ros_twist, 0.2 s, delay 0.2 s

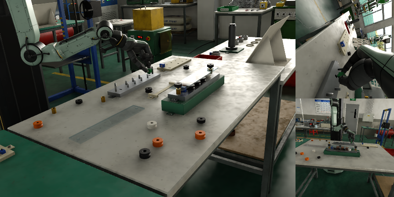R 452 368 53, 53 9 -84, -2 100 10, 1, tips 20 41 148, 22 68 150, 8 54 76, -14 52 67. Base. Camera 1359 -638 435, -63 69 -37, 75 65 -6

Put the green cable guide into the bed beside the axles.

twist: {linear: {x: -0.001, y: 0.002, z: -0.014}, angular: {x: 0.00, y: 0.00, z: 0.00}}
gripper: {position: 0.000}
thumb: {thumb_x: 0.000, thumb_y: 0.000, thumb_z: 0.000}
index: {index_x: 0.000, index_y: 0.000, index_z: 0.000}
middle: {middle_x: 0.000, middle_y: 0.000, middle_z: 0.000}
ring: {ring_x: 0.000, ring_y: 0.000, ring_z: 0.000}
cmd_vel: {linear: {x: 0.000, y: 0.000}, angular: {z: 0.00}}
